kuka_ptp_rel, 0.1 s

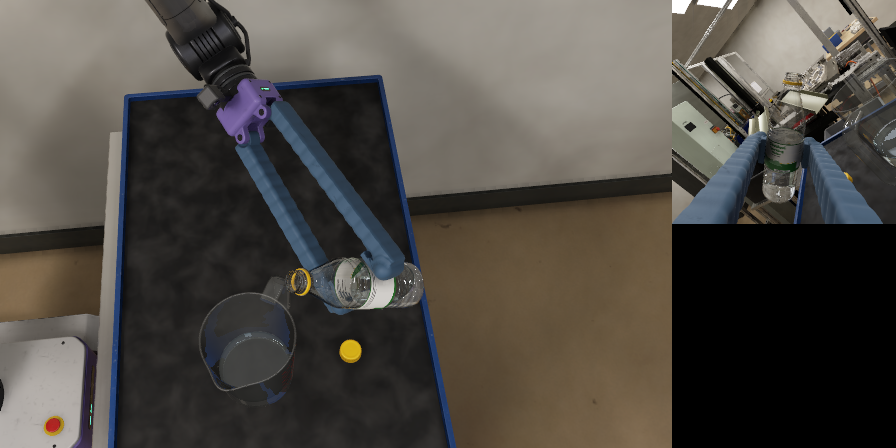R joints -15 67 94 -98 77 32, 912 -175 1112, 44 -88 -18, -63 -16 -76, 58. Torso joints 380. Camera 820 -535 1897, 8 49 -87, 99 -12 2

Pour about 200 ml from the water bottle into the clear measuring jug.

PTP_REL {A1 -0.66, A2 -0.32, A3 -0.60, A4 1.74, A5 -0.44, A6 -4.71}
GRIP(49.4)
